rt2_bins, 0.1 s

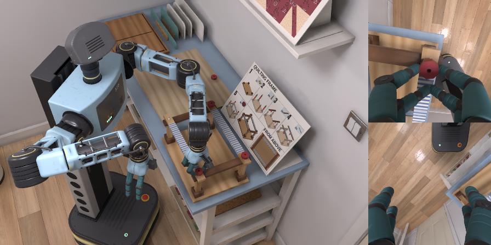R 360 -251 1137, 0 0 -100, 0 100 0, 112, tips 19 -66 131, 19 66 131, -19 66 131, -19 -66 131. L 487 -59 1007, 0 -1 -100, -58 -81 1, 24, tips 18 19 130, 19 -21 131, -19 -5 125, -19 7 126. Base. Camera 732 -858 2259, -23 61 -76, 93 36 1

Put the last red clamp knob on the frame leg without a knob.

0 128 128 128 128 128 128 0 128 128 128 128 128 128 128 128 128 128 128 128 131 130 128 128 128 85 235 128 129 130 128 126 130 128 125 131 128 131 131 128 128 128
